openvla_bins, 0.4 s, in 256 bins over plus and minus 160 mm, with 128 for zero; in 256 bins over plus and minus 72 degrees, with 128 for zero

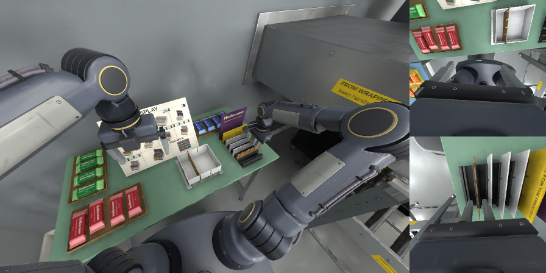R 257 41 715, 0 66 75, -46 -67 59, 22. L -168 51 384, 0 66 75, 96 -21 18, 110. Base. Camera 1533, 0 -66 -75

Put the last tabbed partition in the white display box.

128 130 131 128 128 128 51 128 128 128 128 128 128 255 128 128 128
